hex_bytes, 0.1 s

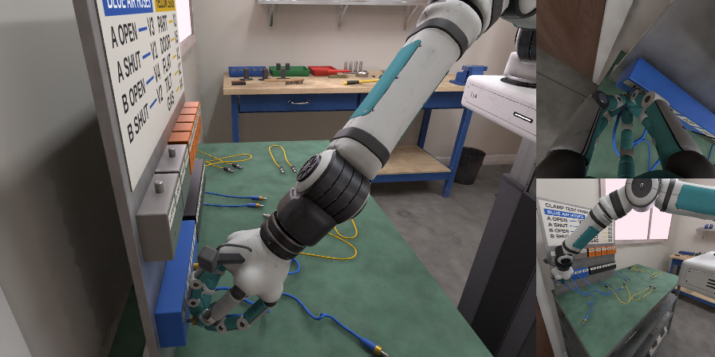R -82 386 352, -64 77 -5, 16 20 97, 9, tips 0 -12 146, 12 -4 147, 8 10 147, -5 12 147, -12 -7 147. Base. Camera 520, 0 45 90, 100 -1 0

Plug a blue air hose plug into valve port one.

80B8037FC82B8807FEE5A800800800800800800800800800800800800800800800800800800
